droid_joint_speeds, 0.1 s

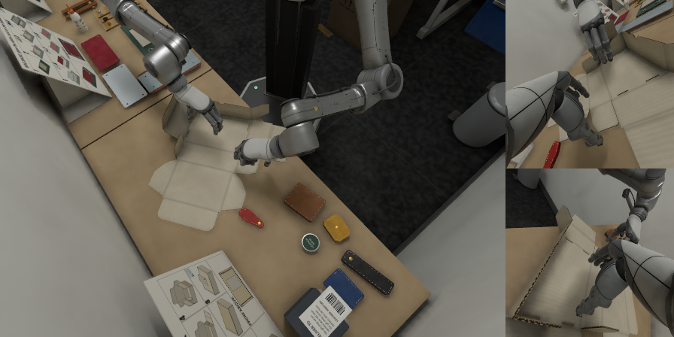R joints 58 47 -69 112 72 -49 -19, 588 -42 880, 17 0 -99, -1 100 0, 96, tips 10 -4 134, 25 107 136, 7 108 135, -11 109 132. L joints 32 38 -26 99 76 -68 -35, 646 163 861, 6 -17 -98, -31 93 -18, 58, tips 10 1 134, 17 -100 136, 7 -47 81, -11 -43 71. Torso joints 741. Base. Camera 968 371 1654, -34 -22 -91, -44 90 -5

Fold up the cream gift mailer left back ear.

[-0.21, -0.14, -0.11, -0.24, -0.17, 0.18, -0.16, 0.09, -0.001, 0.031, 0.006, -0.001, -0.014, 0.001, 0.000, 0.000, 0.000, 0.000, 0.000, 0.000, -0.03, -0.06, -0.02, -0.19, 0.08, 0.06, -0.27, 0.57, 0.005, -0.034, -0.018, 0.000, 0.033, -0.034, 0.000, 0.000, 0.000, 0.000, 0.000, 0.000, 0.000, 0.000, 0.000, 0.00]
